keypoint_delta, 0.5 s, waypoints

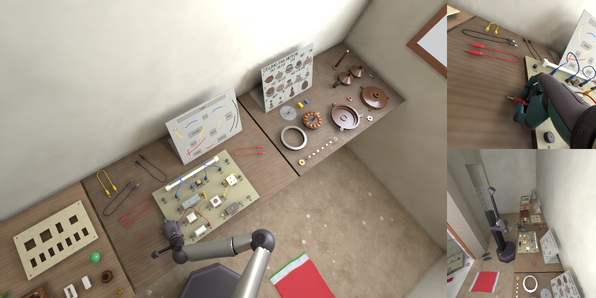R -170 1312 115, -24 97 5, -27 -12 95, 11, tips 17 28 107, 18 66 108, 7 43 74, -10 40 66, -22 39 60. Base. Camera 1323, 8 91 40, 100 -9 0

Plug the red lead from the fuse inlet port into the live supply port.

R501510501499499504501500495t500500500m500500500r500500500l500500500 B500500500
